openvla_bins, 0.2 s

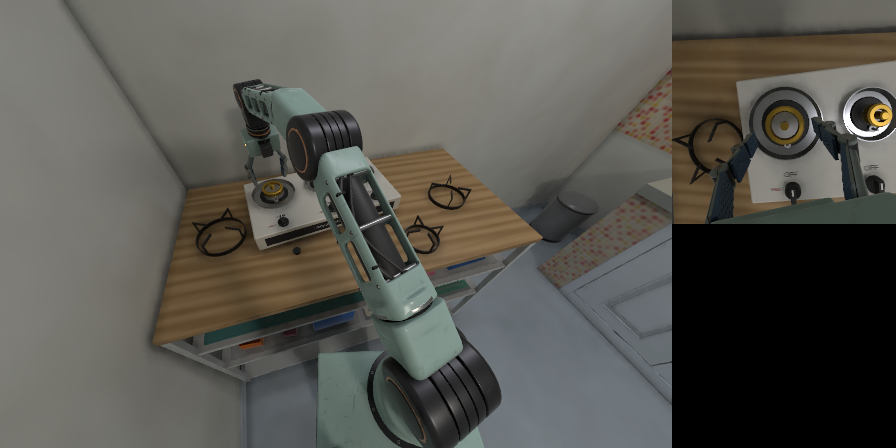R -235 -169 793, -9 52 85, 86 -38 33, 94. Camera 1513, 0 -66 -75

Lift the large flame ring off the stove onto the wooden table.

126 133 139 128 128 128 173
